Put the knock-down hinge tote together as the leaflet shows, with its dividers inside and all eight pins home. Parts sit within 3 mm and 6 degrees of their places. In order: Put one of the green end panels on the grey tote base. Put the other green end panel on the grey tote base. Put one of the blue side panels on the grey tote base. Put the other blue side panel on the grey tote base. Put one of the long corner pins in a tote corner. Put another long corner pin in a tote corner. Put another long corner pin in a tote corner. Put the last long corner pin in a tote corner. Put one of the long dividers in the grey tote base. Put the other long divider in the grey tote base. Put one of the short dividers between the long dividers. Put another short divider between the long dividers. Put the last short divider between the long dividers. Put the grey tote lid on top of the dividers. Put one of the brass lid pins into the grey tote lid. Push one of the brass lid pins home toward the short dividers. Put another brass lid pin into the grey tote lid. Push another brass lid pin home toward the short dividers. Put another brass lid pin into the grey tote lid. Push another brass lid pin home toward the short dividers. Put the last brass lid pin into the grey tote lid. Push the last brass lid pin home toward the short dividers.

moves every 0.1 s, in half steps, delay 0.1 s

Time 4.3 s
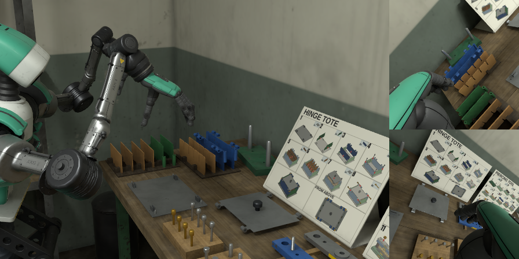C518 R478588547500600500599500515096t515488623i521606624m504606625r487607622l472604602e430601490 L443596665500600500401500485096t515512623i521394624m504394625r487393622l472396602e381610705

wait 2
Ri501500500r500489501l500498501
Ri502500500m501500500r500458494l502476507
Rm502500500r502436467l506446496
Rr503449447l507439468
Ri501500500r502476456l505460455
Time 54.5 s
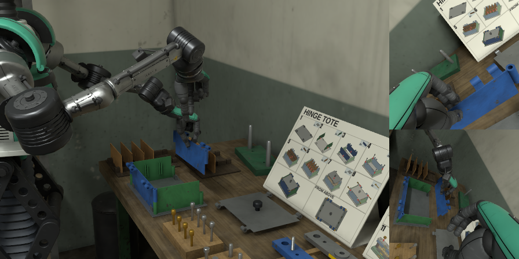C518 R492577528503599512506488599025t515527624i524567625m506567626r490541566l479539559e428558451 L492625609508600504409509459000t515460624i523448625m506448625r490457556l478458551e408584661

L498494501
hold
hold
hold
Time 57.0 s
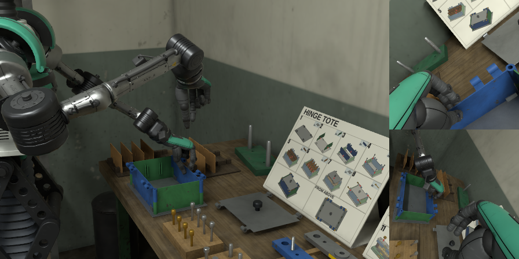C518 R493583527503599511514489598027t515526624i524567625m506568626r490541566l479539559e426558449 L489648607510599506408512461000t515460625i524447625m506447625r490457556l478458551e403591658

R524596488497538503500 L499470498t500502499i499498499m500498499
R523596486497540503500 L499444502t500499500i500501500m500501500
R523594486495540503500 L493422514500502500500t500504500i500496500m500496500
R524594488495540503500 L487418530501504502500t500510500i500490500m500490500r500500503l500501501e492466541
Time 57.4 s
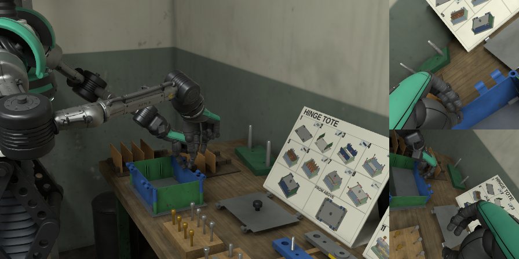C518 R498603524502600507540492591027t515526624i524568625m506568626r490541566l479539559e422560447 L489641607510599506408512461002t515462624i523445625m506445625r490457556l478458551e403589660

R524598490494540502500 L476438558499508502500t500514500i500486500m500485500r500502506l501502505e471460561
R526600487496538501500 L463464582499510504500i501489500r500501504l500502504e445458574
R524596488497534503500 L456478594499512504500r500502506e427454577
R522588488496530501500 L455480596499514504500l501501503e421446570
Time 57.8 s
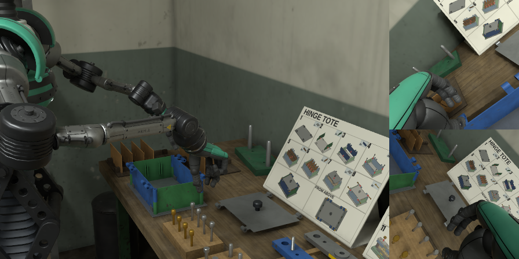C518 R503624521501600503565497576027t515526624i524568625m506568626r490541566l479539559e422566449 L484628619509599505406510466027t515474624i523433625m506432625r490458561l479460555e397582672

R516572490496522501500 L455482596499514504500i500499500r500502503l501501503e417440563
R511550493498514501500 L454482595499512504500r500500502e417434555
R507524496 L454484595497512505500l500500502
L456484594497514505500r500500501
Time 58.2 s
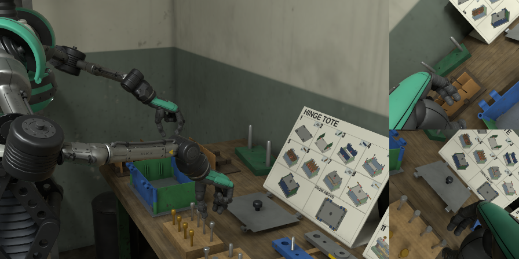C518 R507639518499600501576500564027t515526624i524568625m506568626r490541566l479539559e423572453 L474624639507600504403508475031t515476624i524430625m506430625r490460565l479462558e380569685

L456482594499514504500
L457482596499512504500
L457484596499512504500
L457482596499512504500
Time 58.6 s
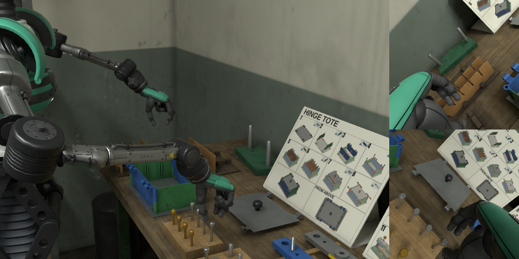C518 R507640518500600501577499564027t515526624i524568625m506568626r490541566l479539559e423573453 L464621659504600502401505485031t515476624i523430625m506430625r490460566l479461559e363553691

R500500500 L456482594499512504500
L458482594499512502500
L461484589499512502500
L463486582499512504500
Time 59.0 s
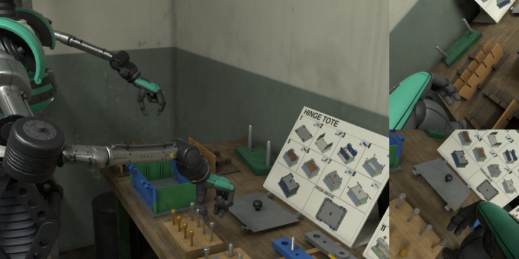C518 R507640518500600501577499564027t515526624i524568625m506568626r490541566l479539559e423573453 L454617679502600501400502494031t515476624i523430625m506430625r490460566l479461559e350540690

L471488561499508504500
L481492540499506502500
L490496519
hold
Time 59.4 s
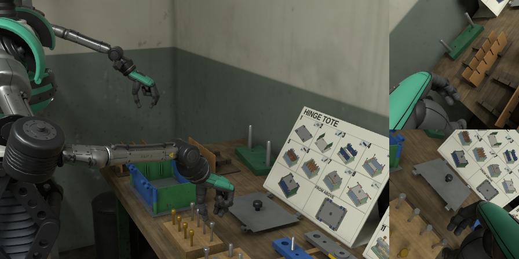C518 R507640518500600501577499564027t515526624i524568625m506568626r490541566l479539559e423573453 L448615693500600500400500501031t515476624i523430625m506430625r490460566l479461559e346535689

hold
hold
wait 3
L500502500
hold
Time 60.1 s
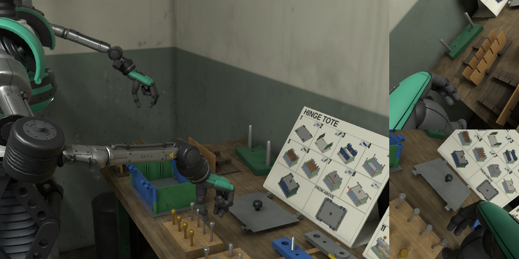C518 R507640518500600501577499564027t515526624i524568625m506568626r490541566l479539559e423573453 L448615694500600500400500501031t515476624i523430625m506430625r490460566l479461559e346535689

L500500500
hold
R500502500
R500512500500502500500
R498524501
R498528501
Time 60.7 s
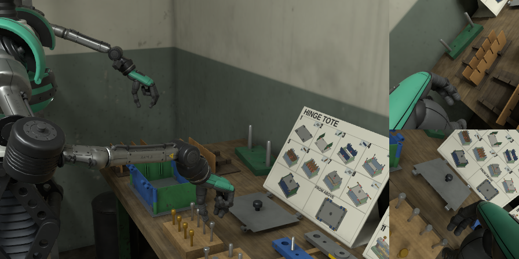C518 R507641518500600501577499564027t515526624i524568625m506568626r490541566l479539559e423573453 L448615694500600500400500501031t515476624i523430625m506430625r490460566l479461559e346535689

R500524500t500503500i500497500m500496500
R500516500t500505500i500495500m500494500
Rt500505500i500495500
Rt500505500i500496500m500496500
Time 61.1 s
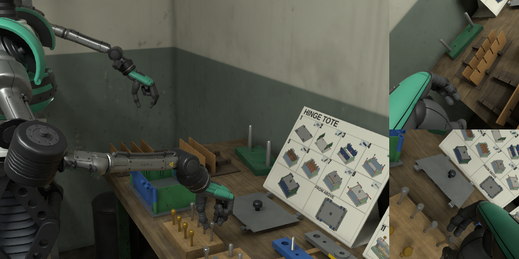C518 R507646518500600501577500563022t515528624i524565625m506565626r490541566l479539559e423575454 L448615694500600500400500501031t515476624i523430625m506430625r490460566l479461559e346535689

R500500500t500503499m500498499
Rt500507498i499496499m500495498r500500498l500500498
Rt500503500i500495500m500495500r500499500l500500501
Ri500495500l500500501
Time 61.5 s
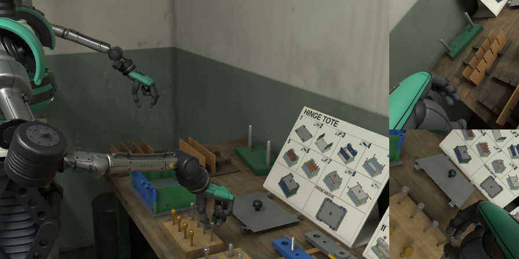C518 R507646518500600501577499563012t515533624i524561625m506560625r490541565l479539559e423575454 L448615694500600500400500501031t515476624i523430625m506430625r490460566l479461559e346535689

Rt500496501i500496500m500496501l500500501
Ri500494500m500495500
Ri499500500m500494500
Rt500506499i499499499m500499499
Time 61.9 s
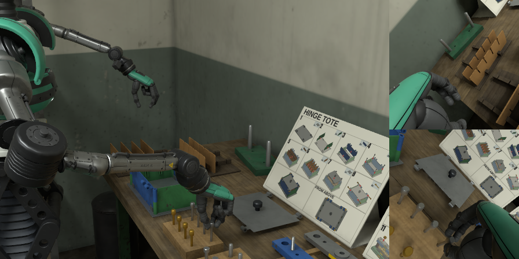C518 R507646518500600501577499563008t515532624i524556626m506555626r490540566l479539560e423575454 L448615694500600500400500501031t515476624i523430625m506430625r490460566l479461559e346535689

Rt501513497i499497498m500499498r500501498l500500498
Rt501514496r500500497l501500497
R500498500t501510497m500497498
R500488500i499494498m500495498r500500497l501501497
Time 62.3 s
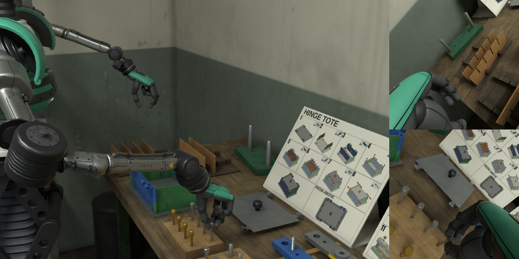C518 R507646518500600501577500563005t515535624i524556625m506555625r490540564l479539558e423575454 L448615694500600500400500501031t515476624i523430625m506430625r490460566l479461559e346535689

R500476500r500500497
R500458500l501500498
R500444500r500500497l500500498
R500444500
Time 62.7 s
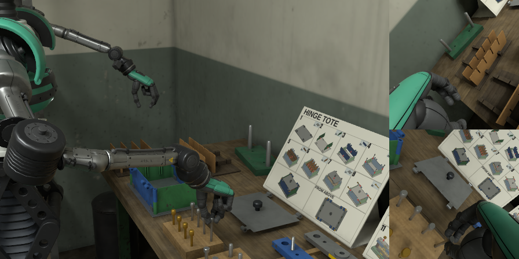C518 R507642518500600501577499563005t515535624i524555625m507554625r490540561l479540555e423573453 L448615694500600500400500501031t515476624i523430625m506430625r490460566l479461559e346535689

R500456500m499496498r500501497l500500498
R500476500
Rl500501498
R500498500
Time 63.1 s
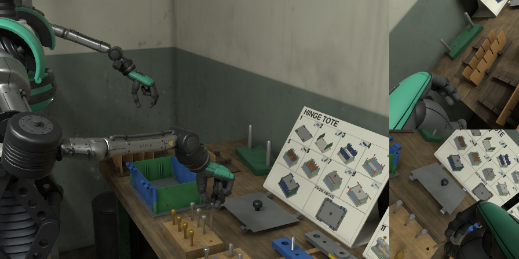C518 R507632518500600501577499563005t515535624i524555625m506554625r490540558l479540553e423570451 L448615694500600500400500501031t515476624i523430625m506430625r490460566l479461559e346535689

Rr500501499
hold
Rm500497499r499501499l500501499
R500484500
R500458500
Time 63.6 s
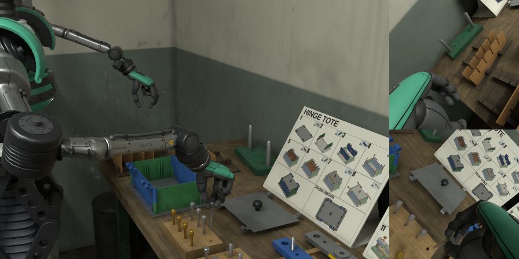C518 R507632518500600501577499563004t515535624i524555625m506553625r490541556l478541551e423570451 L448615694500600500400500501031t515476624i523430625m506430625r490460566l479461559e346535689

R497440513i498494498r500502499
R490440540498498501500
R483458569500494500500e523506517
R478482590500494500500
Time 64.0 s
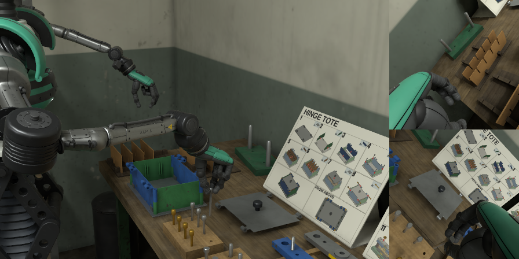C518 R506622522500600501577500564004t515535624i524556625m506553625r490543556l478542551e424568451 L448615693500600500400500501031t515476624i523430625m506430625r490460566l479461559e346535689

R476496599500494500500
R476500599502492499500
R474498600502492499500
R472500600502494499500
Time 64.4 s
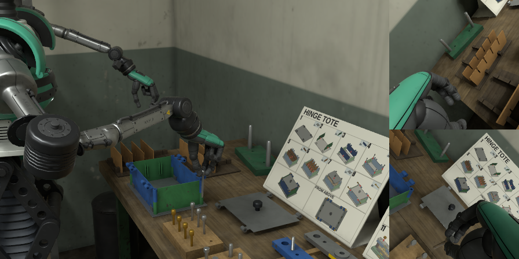C518 R501620542500600501574499568004t515535624i524556625m506553625r490543555l478542551e431574459 L448615694500600500400500501031t515476624i523430625m506430625r490460566l479461559e346535689

R472498600501494498500
R472500600501494498500
R475500602502494499500
R475500602502492499500
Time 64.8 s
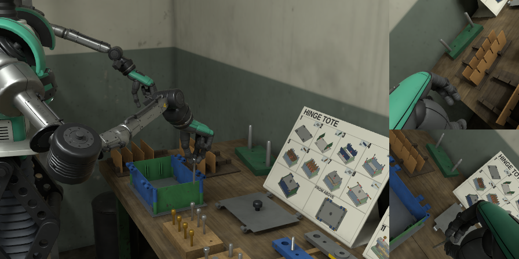C518 R495620563501600502571498571004t515535624i524556625m506553625r490543555l478542551e437582471 L448615694500600500400500501031t515476624i523430625m506430625r490460566l479461559e346535689

R475500602500492500500e530518575
R475498602500494500500e528512577
R475498604502494499500t501509497i498492497
R473500602501494498500t502511497
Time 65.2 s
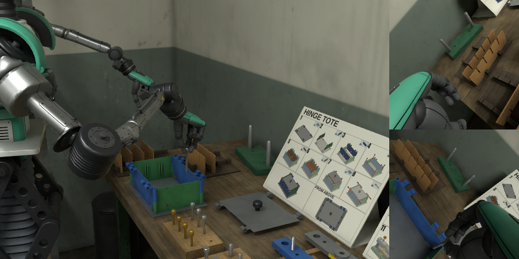C518 R490620585500600502567498574004t515535624i524556625m506553625r490543555l478542551e444586488 L448615694500600500400500501031t515476624i523430625m506430625r490460566l479461559e346535689

R473498602501494498500t502512496i498491496m500496498
R475498602502494499500t502513496
R475498602502492499500
R474500600501492498500
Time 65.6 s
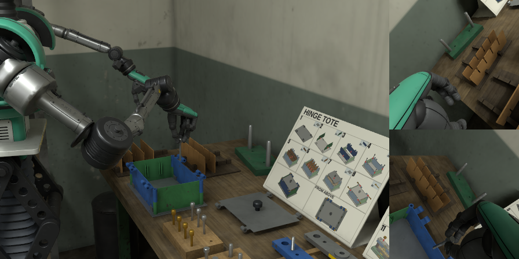C518 R484620608501600503563497577004t515536624i523555625m506553625r490543555l478542551e446588507 L448615694500600500400500501031t515476624i523430625m506430625r490460566l479461559e346535689

R475500595503494497500
R478502589504494499500
R483508569502496499500
R490518540
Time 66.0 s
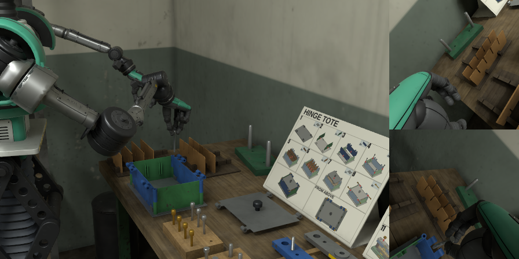C518 R479620628501600504559496581004t515536624i523555625m506553625r490543555l478542551e446586525 L448615694500600500400500501031t515476624i523430625m506430625r490460566l479461559e346535689

R496520518
R499512504502498499500t501510497i498492497m500497499
Rt501508498m500499500e503496497
Rm500499499
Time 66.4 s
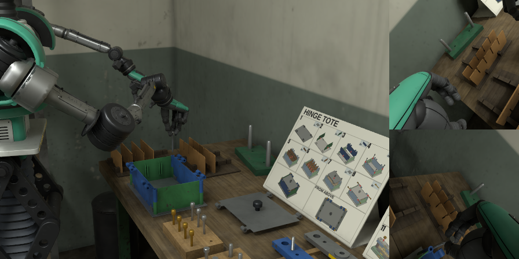C518 R478623634501600504558496581004t515536624i523556625m506553625r490543555l478542551e444586530 L448615694500600500400500501031t515476624i523430625m506430625r490460566l479461559e346535689

Ri499493498m500498499
hold
R498502501
R498506499498502499500
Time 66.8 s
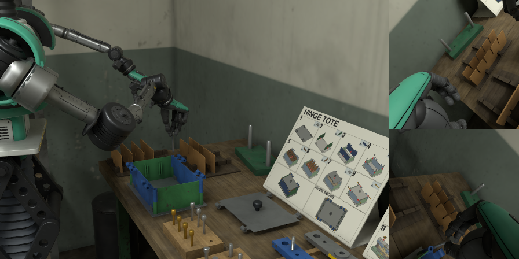C518 R478623634501600505558496582004t515535624i524556625m506554625r490543555l478542551e445586530 L448615694500600500400500501031t515476624i523430625m506430625r490460566l479461559e346535689

R498508499497502497500
R498508501497500497500
R498506501
R498504501
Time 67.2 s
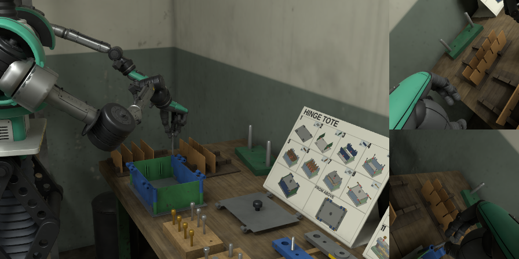C518 R477625634503600503558496581004t515535624i524555626m506554625r490543555l478542551e444586530 L448615694500600500400500501031t515476624i523430625m506430625r490460566l479461559e346535689

R500504500
R500504500
R499504498
R499506498
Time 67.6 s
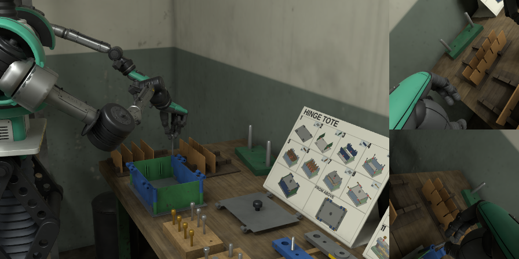C518 R477626634503600503558496581004t515535624i524555626m506554625r490543555l478542551e444586530 L448615694500600500400500501031t515476624i523430625m506430625r490460566l479461559e346535689

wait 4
Ri498492497m500498499
hold
hold
R500512500
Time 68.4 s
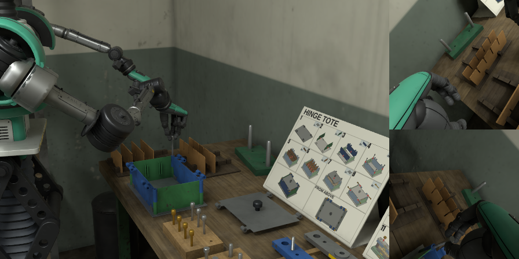C518 R477627634503600503558496581004t515535624i524555625m506554625r490543555l478542551e444587530 L448615694500600500400500501031t515476624i523430625m506430625r490460566l479461559e346535689

R499526498
R499534498
R500534500
R500536500
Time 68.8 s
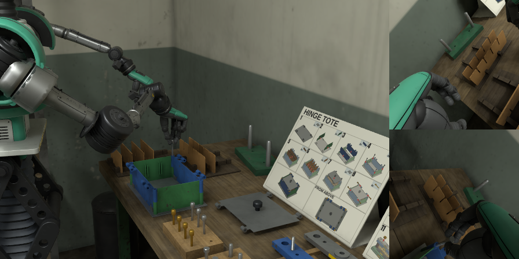C518 R477632634503600502558496581004t515535624i524555625m506554625r490543555l478542551e443588530 L448615694500600500400500501031t515476624i523430625m506430625r490460566l479461559e346535689

R499534498
R499532498
R500526500t501507498i499494498m500499500
R500516500t500502499i500498499
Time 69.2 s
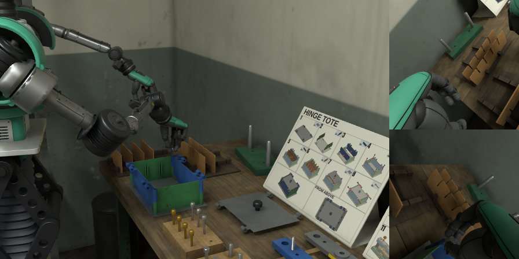C518 R477639634503600503558496581004t515535624i524555625m506554625r490543555l478542551e441590530 L448615694500600500400500501031t515476624i523430625m506430625r490460566l479461559e346535689

R500508500t500499500i500501500m500501500
Rt500499500m500501500
Rt500498500i499502500m500502500
Rt500498500i499502500m500503500
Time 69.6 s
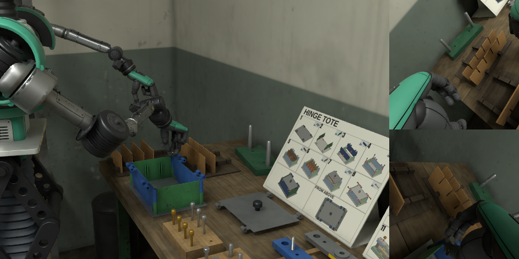C518 R477641634503600503558496581007t515534624i524557626m506555625r490543555l478542551e440591531 L448615694500600500400500501031t515476624i523430625m506430625r490460566l479461559e346535689

Rt500494500i500507500m500508500r500499501l500499501
Ri500507500m500510500r500499502
Rt500497500m500507500r500498506l500499504
Rr500499504l501499504
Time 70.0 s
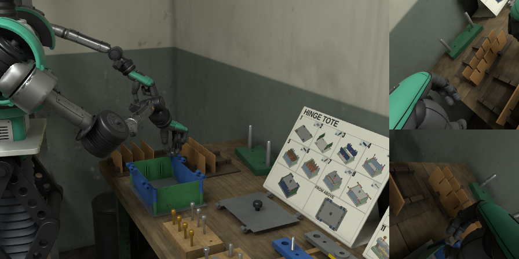C518 R477641634503600503558496581018t515529624i524563626m506562625r490542556l478541551e440591531 L448615694500600500400500501031t515476624i523430625m506430625r490460566l479461559e346535689

R501494498t500501500r500498507l501499506
R501472498r500499505
R502448491t500498500i500502500m500502500r500499505l501499504
R508446461500504500500t500497500i500503500m500503500r500500502l500500502e523490461
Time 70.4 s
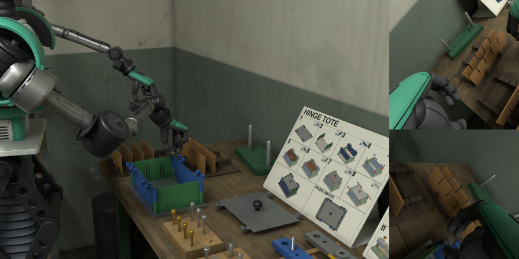C518 R477639634503600503558496581021t515529624i523565626m506565625r490540564l478539557e441590530 L448615694500600500400500501031t515476624i523430625m506430625r490460566l479461559e346535689

R516460428498506501500
R521480406499506502500
R523494399499506502500
R524502394499506502500
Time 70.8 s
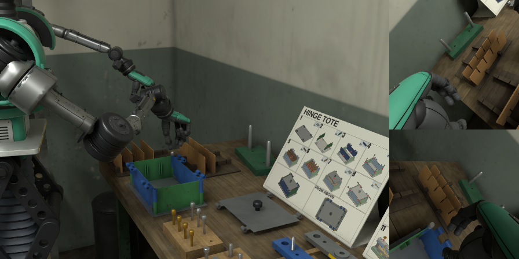C518 R480630621503600502561496579027t515526624i523568626m506568626r490540566l478539559e444590518 L448615694500600500400500501031t515476624i523430625m506430625r490460566l479461559e346535689

R524502394499506502500
R525502396499508502500
R525502396499508502500e489488412
R525502396499506502500e487482412
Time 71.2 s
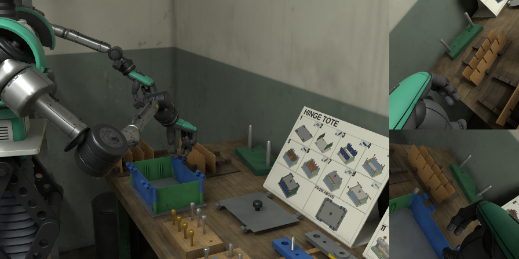C518 R485630599503600502565497576027t515526624i523568626m506568626r490540566l478539559e443591498 L448615694500600500400500501031t515476624i523430625m506430625r490460566l479461559e346535689

R525502396498506501500
R523500397500506500500
R523500397501506502500
R523500399499508502500
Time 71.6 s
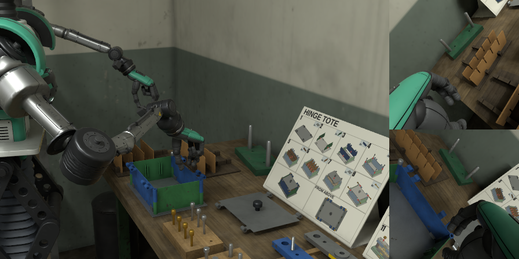C518 R491631577502600501568497573027t515526624i523568626m506568626r490540566l478539559e439587480 L448615694500600500400500501031t515476624i523430625m506430625r490460566l479461559e346535689

R523502399499508502500
R525502398499506502500
R525500398499506502500
R523500397498508501500
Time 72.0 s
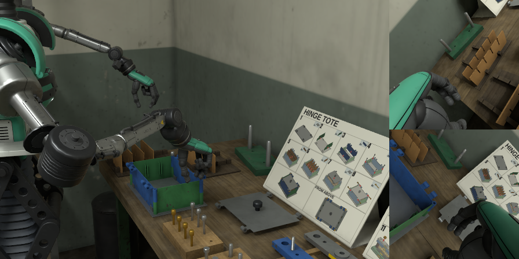C518 R496631555501600501572498569027t515526624i523568626m506568626r490540566l478539559e433580465 L448615694500600500400500501031t515476624i523430625m506430625r490460566l479461559e346535689

R521504399500508500500
R520518410501506502500e475464461
R518534425499506502500e481476474
R512540451498506501500
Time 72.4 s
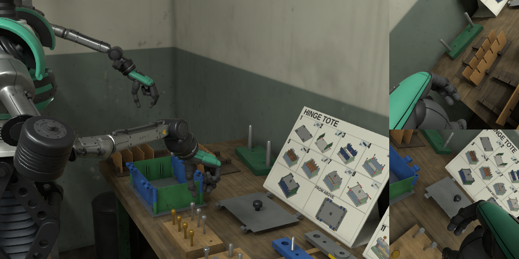C518 R501633534501600501576499566027t515526624i523568626m506568626r490540566l478539559e427572455 L448615693500600500400500501031t515476624i523430625m506430625r490460566l479461559e346535689

R506536476500504500500
R500522492
hold
hold
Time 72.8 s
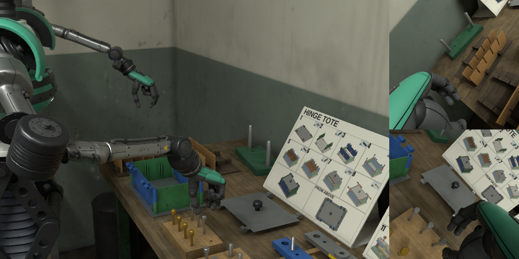C518 R502640527500600501577500563027t515526624i523568626m506568626r490540566l478539559e425572453 L448615694500600500400500501031t515476624i523430625m506430625r490460566l479461559e346535689

hold
hold
R501514502
R501526502
R499530502
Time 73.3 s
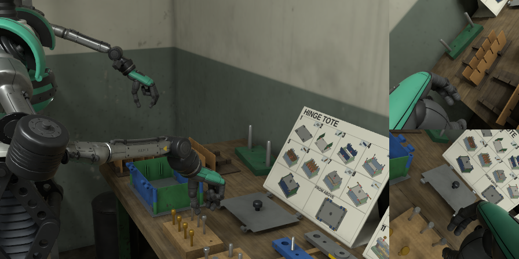C518 R502641527500600500577500563027t515526624i523568626m506568626r490540566l478539559e425572454 L448615694500600500400500501031t515476624i523430625m506430625r490460566l479461559e346535689

R498526501t500503500i500496500m500497500
R500516500t500505500i500494500m500495500
R500506500t500505500i500494500m500495500
Rt500505500m500495500
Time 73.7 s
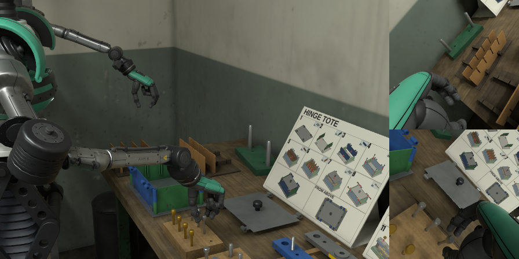C518 R502646527500600500577500563022t515528624i524565626m506565626r490540566l478539559e425575455 L448615694500600500400500501031t515476624i523430625m506430625r490460566l479461559e346535689

R500500500t500503499i500497499m500498499
Rt500501500i500499500m500498500
Rt500504500i500495500m500495500
Rt500503500
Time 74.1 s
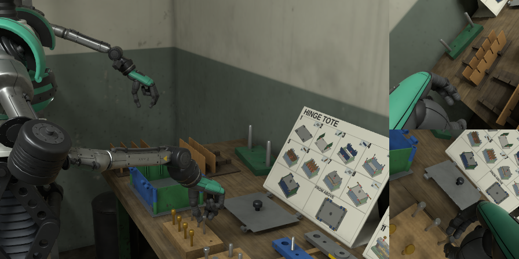C518 R502646527500600500577500563013t515532624i524560625m506561625r490540566l478539559e425575455 L448615694500600500400500501031t515476624i523430625m506430625r490460566l479461559e346535689

Rt500504500i500494500m500495500
Rt500499500i500494500m500494500
Rt501500500i500498499m500499499
Rt501506498i499497498m500498498
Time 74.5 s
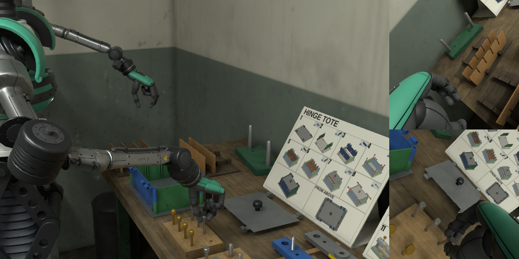C518 R502646527500600500577500563007t515533625i524555626m506555626r490540566l478539559e425575455 L448615694500600500400500501031t515476624i523430625m506430625r490460566l479461559e346535689

Rt501514496i499497498m500497498r500500497l501500498
Rt501516495i499495498m500495498
R500494500i499494498r500500497l501501497
R498484501i498492498m499493497r500500497
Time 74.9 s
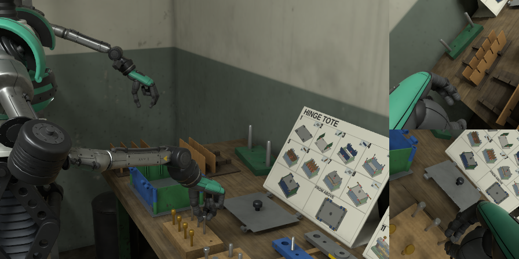C518 R502646527500600500577500563005t515536624i524556625m507556625r490540563l479539558e425575455 L448615694500600500400500501031t515476624i523430625m506430625r490460566l479461559e346535689

R500468500r500500497l500500498
R500450500i498492497r500500497l500500498
R498442501r500500497l500500498
R499448498
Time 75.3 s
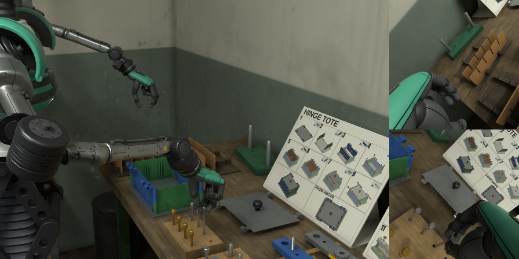C518 R502638527501600500577499563004t515536624i524555626m506555625r490540560l479540555e425572454 L448615694500600500400500501031t515476624i523430625m506430625r490460566l479461559e346535689

R500466500i498493497r500501497l500501498
R500484500
hold
Rr500501499l500501498
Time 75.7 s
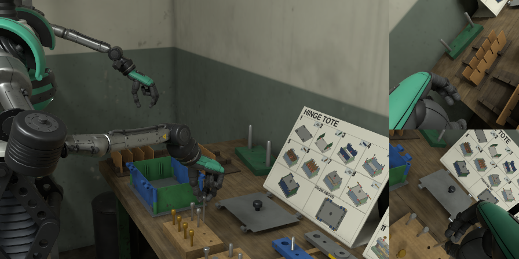C518 R502632527500600500577500563004t515536624i524555625m506555625r490541557l478541552e425569452 L448615694500600500400500501031t515476624i523430625m506430625r490460566l479461559e346535689

hold
R500484500
R500456500r499502499
R500440516500504500500
R498444546500512500500
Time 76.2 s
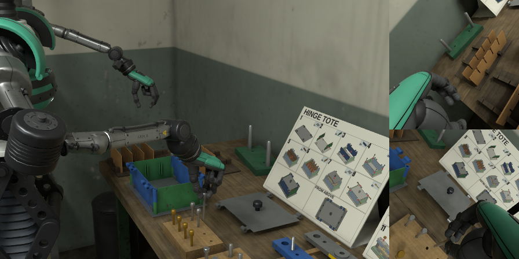C518 R502628527500600501577499563004t515536624i524555625m506555625r490542556l478542551e425568452 L448615694500600500400500501031t515476624i523430625m506430625r490460566l479461559e346535689

R497462577500520500500
R498482596500526500500
R499496606500530500500e550550574
R499498608499530498500
